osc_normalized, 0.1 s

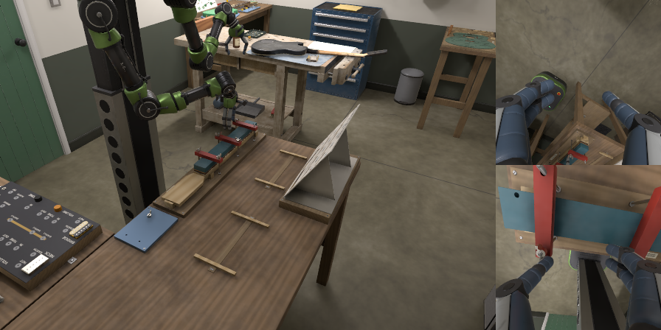R 337 204 983, 0 -1 -100, 26 -97 1, 78, tips 0 -46 146, 12 49 147, -12 48 147. L 79 700 1148, 0 0 -100, 87 50 0, 71, tips 0 45 145, 12 -43 146, -12 -44 146. Base. Camera 1129 -1088 1787, -39 72 -57, 88 48 2

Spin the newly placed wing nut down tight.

[-0.004, 0.013, 0.000, 0.000, 0.000, 0.000, -0.32, 0.000, 0.000, 0.000, 0.000, 0.000, 0.000, 0.000, 0.000, 0.000, 0.000, 0.000, 0.000, 0.000, 0.000, 0.000, -0.13, 0.000, 0.000, 0.000, 0.000, 0.000, 0.000, 0.000, 0.000, 0.000, 0.000, 0.000, 0.000]
